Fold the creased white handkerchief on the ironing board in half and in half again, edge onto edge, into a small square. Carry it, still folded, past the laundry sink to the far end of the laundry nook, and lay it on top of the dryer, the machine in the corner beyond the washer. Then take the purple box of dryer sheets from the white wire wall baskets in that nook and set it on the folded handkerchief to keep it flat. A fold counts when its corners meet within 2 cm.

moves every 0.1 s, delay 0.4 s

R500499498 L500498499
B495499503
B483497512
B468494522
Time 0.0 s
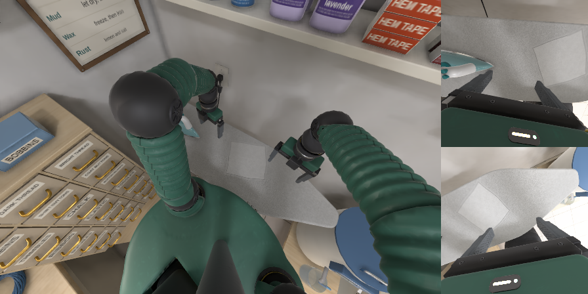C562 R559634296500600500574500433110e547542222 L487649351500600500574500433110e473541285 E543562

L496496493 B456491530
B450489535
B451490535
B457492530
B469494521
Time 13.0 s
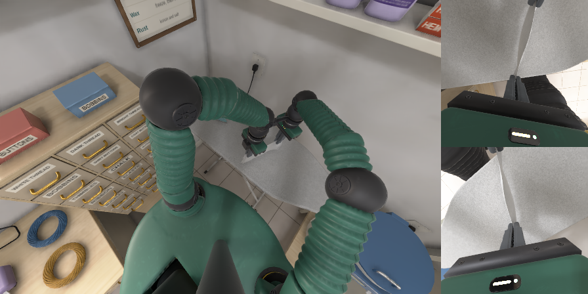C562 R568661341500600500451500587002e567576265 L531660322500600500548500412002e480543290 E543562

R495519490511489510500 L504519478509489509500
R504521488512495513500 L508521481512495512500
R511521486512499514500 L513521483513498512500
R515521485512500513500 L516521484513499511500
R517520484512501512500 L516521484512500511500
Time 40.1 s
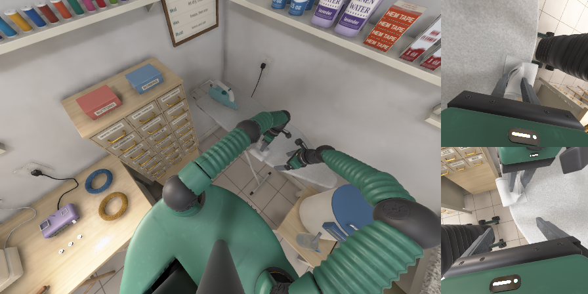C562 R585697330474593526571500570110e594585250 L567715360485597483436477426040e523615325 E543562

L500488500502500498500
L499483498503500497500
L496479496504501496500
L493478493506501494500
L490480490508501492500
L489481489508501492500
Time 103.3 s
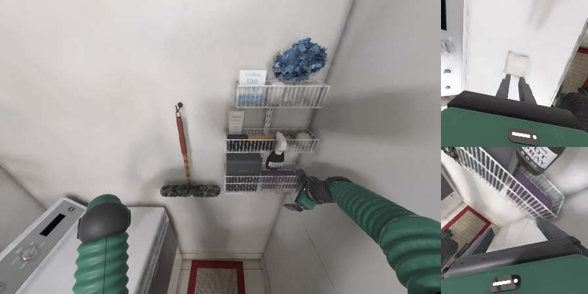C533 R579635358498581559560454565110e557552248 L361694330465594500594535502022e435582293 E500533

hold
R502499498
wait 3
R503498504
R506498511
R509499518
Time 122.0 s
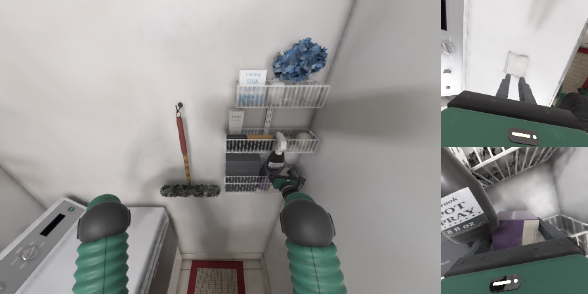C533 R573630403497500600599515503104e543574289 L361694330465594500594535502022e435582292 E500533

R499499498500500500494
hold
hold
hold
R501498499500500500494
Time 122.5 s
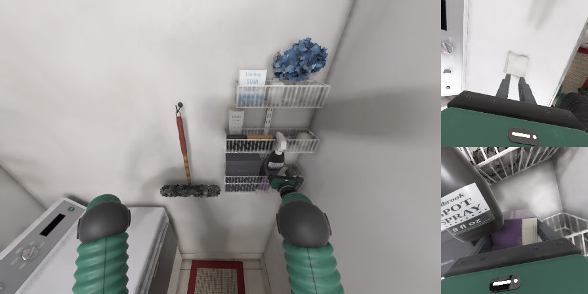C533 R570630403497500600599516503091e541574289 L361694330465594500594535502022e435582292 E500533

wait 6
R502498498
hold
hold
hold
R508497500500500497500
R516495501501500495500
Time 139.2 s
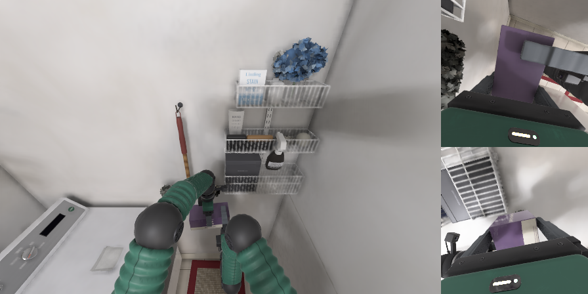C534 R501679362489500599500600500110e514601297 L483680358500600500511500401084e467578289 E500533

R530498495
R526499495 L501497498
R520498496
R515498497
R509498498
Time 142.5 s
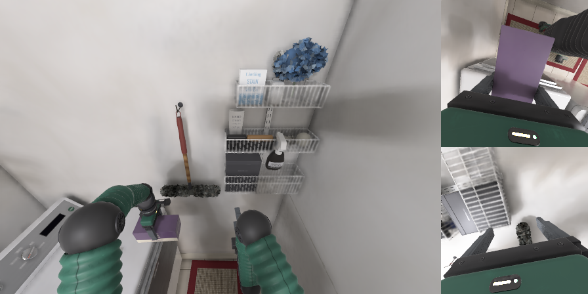C534 R519679360489500599500600500110e522602301 L418688344501600500505500400084e439572284 E500533

L452509489500501500500
L452512490
L454517490
L456521490
L458524490
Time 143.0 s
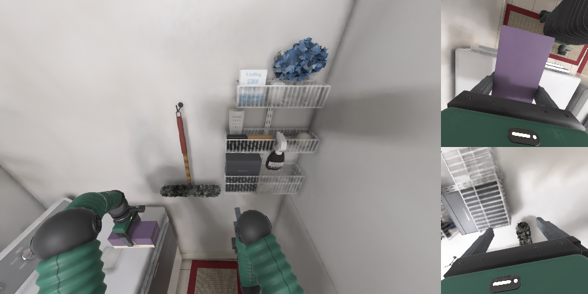C533 R519679360489500599500600500110e522602301 L391692339501600500503500400084e425577284 E500533

L459527490e477532505
L460529491
L462529492
L468524493
L475519494
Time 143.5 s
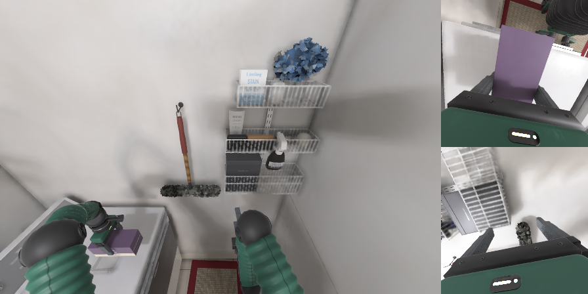C533 R519679360489500599500600500110e522602301 L368704334501600500502500400084e410589285 E500533

L482512495
L488507496
L495502498
L500499498500500501500
hold
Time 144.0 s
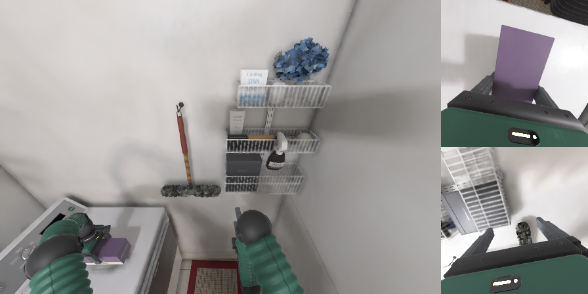C533 R519679360489500599500600500110e523602301 L350719330501600500502500400084e400607285 E500533

hold
hold
hold
hold
L503495499
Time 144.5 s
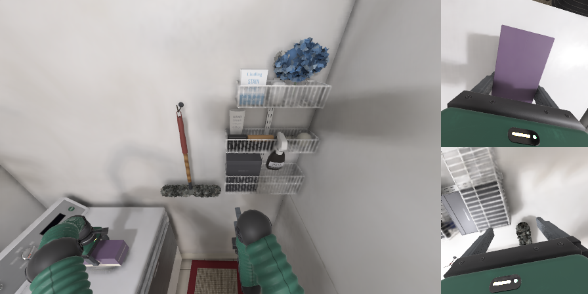C533 R519679360489500599500600500110e523602301 L348721330500600500502500400084e398611285 E500533

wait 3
L501497499
hold
L502498499
L502501498
L502502498
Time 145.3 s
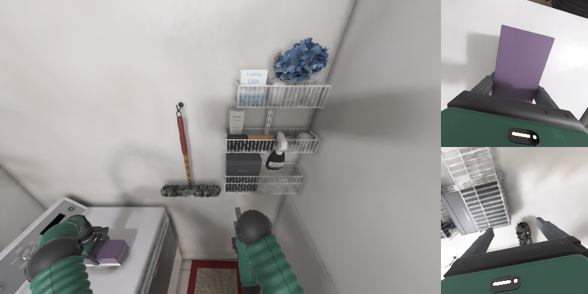C533 R519679360489500599500600500110e523602301 L348720330500600500502500400084e398610285 E500533

L501503498
L501503499
L501503499
L501502499
L501502498
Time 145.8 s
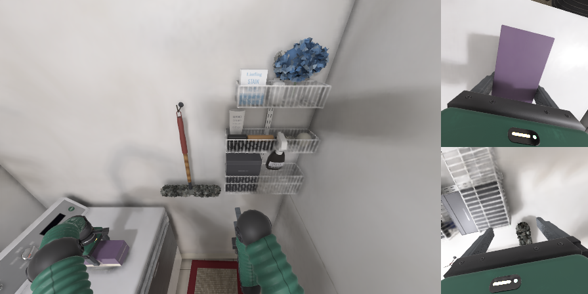C533 R519679360489500599500600500110e523602301 L348722330500600500502500400084e398611285 E500533

L502503498
L502503498
L502503498
L501503498
L501498499
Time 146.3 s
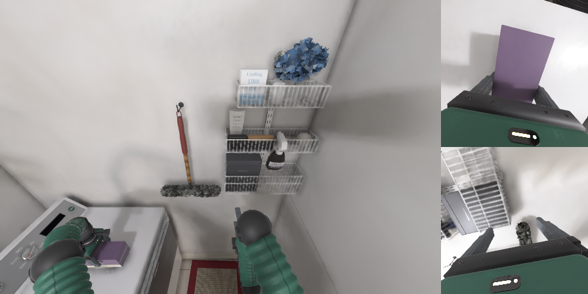C533 R519679360489500599500600500110e523602301 L348725330500600500502500400084e397614285 E500533

L502498499
hold
hold
hold
hold
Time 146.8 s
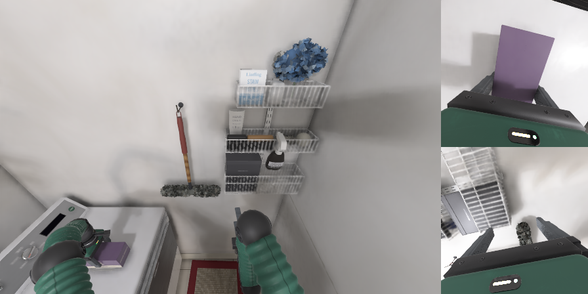C533 R519679360489500599500600500110e522602302 L347726330501600501503500400084e396615286 E500533

L502498498500500500526
hold
hold
hold
hold
hold
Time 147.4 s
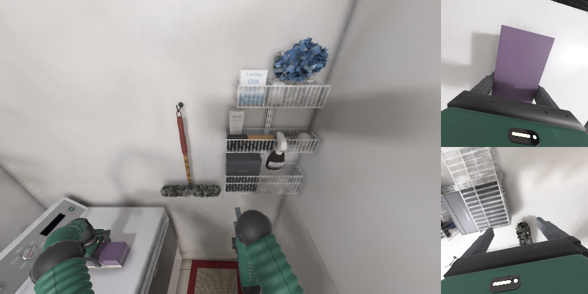C533 R519679360489500599500600500110e522602301 L348726330501600500502500400092e397615285 E500533

hold
L501492499
L501482499
L501471499
L501461499
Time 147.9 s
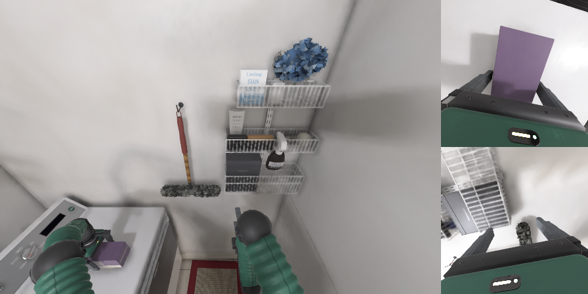C533 R519679360489500599500600500110e522602301 L348726330501600500502500400110e397615285 E500533

L502456498
L503455498
L508457496
L515460493
L524465490
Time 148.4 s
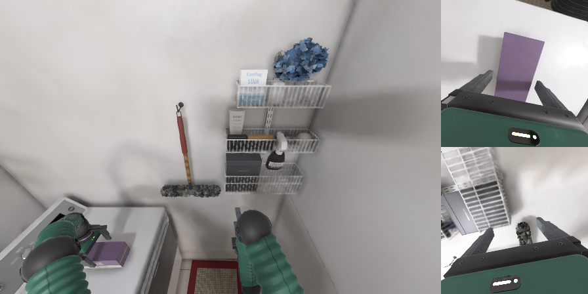C533 R519679360489500599500600500110e523602301 L348714330500600500502500400110e398607284 E500533

L531470487
L535473486
L535475485
L532478486
L526481489
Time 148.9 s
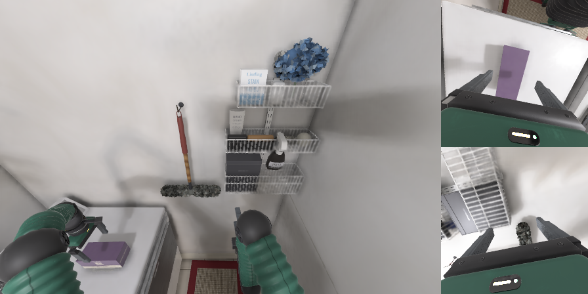C533 R519679360489500599500600500110e523602301 L355694327500600501503501400110e404589280 E500533

L520486492
L515490494
L509493495
L504496497
L502498498
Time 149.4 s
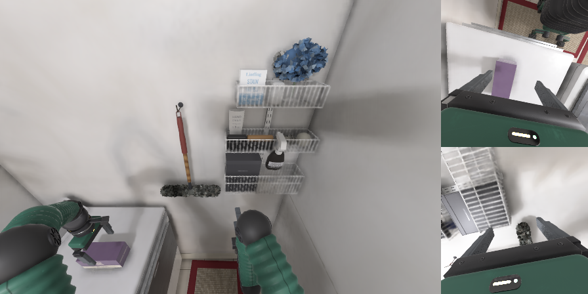C533 R519679360489500599500600500110e522602301 L370683322500600501503501400110e415573273 E500533

hold
hold
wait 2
L501499499
hold
L501499499
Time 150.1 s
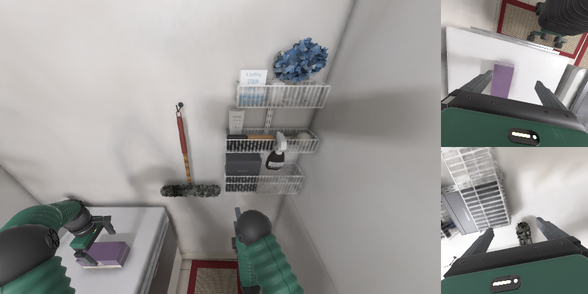C533 R519679360489500599500600500110e522602301 L373681320501600500502500400110e418570271 E500533

hold
hold
hold
hold
hold
hold
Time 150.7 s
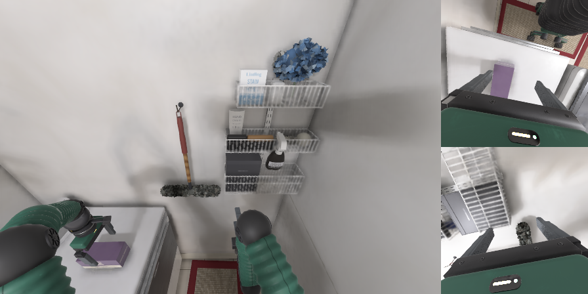C533 R519679360489500599500600500110e522602301 L373682320501600500502500400110e417570272 E500533

hold
hold
hold
hold
hold
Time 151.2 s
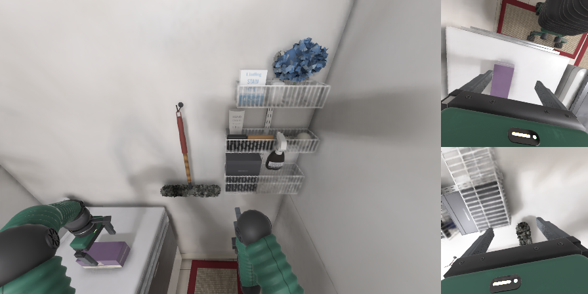C533 R519679360489500599500600500110e522602301 L373682320501600500502500400110e417570272 E500533

done
